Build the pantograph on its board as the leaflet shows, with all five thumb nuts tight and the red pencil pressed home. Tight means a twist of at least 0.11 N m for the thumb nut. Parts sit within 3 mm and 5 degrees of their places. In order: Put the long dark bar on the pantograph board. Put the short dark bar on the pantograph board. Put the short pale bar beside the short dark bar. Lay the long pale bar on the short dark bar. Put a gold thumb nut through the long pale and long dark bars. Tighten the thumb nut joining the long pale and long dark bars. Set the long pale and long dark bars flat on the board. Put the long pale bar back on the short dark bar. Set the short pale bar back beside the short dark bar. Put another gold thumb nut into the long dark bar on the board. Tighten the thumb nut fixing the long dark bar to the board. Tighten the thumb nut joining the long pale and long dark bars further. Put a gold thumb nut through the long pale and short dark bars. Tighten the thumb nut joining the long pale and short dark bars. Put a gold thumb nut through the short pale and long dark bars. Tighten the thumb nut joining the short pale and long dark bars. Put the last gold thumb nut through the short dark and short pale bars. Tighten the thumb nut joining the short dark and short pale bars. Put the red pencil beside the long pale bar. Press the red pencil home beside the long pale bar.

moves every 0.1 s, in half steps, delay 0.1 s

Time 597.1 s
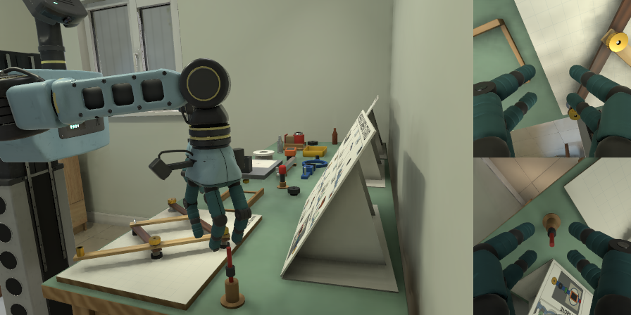C511 R490552373503600500447502585035t519474631i519526631m481526631r481473631e414500382 L476559472499600497435498424036t518526631i519474631m481474631r481526631e461505545

L513496546501452502500
L514496548501452502500
L514496548500450500500
L512498549502450499500
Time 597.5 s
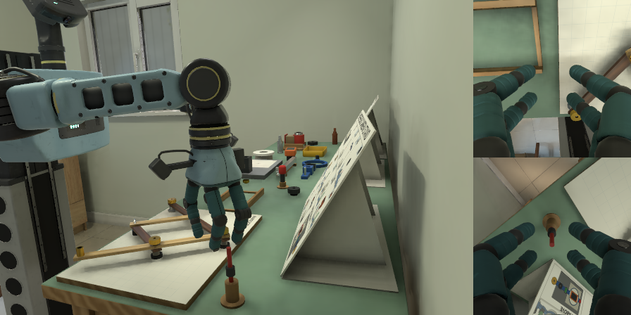C511 R490552373503600500447502585035t519474631i519526631m481526631r481473631e414500382 L478559480500600497460497409036t518526631i519474631m481474631r481526631e461505552

L512498549502452499500
L510498549501452502500
L512498549500452500500
L514500548500450500500
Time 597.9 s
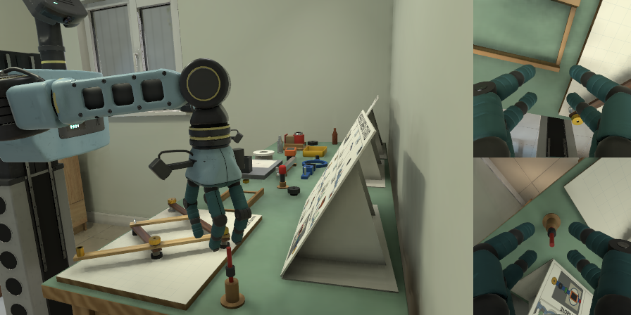C511 R490552373503600500447502585035t519474631i519526631m481526631r481473631e414500382 L480558487500600497487497401036t518526631i519474631m481474631r481526631e460506559

L514500550500452500500
L514498550500452500500
L514498550500452500500
L514498548502450499500
